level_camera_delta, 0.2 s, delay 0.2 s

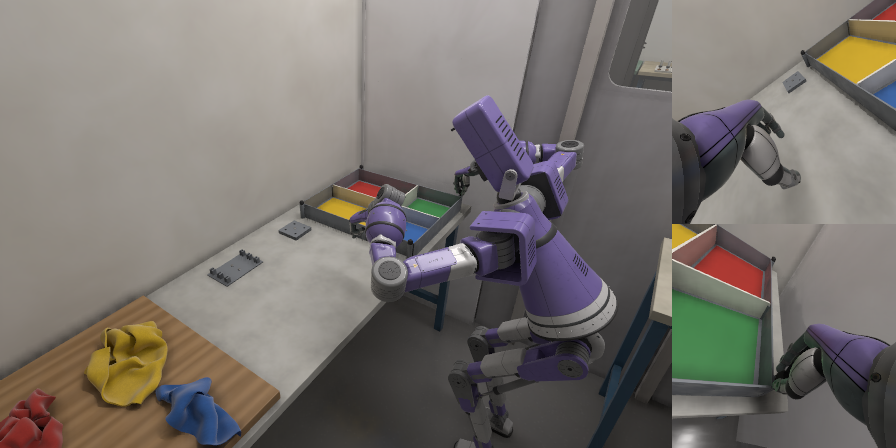R 541 866 1671, 0 100 0, -49 0 87, 11, tips 15 33 124, 21 58 126, 4 59 125, -12 53 122. L 75 797 1198, 0 100 0, 82 0 -57, 39, tips 15 -10 124, 15 -84 125, 6 -44 74, -10 -40 66. Base. Camera 1760, -1 52 85, 100 2 0

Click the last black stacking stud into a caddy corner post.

R501499499500500500489t500514496i499493498m501494498r500501500 L500500500500500500501t500500500i500501500m500500500r500500500 B500500500
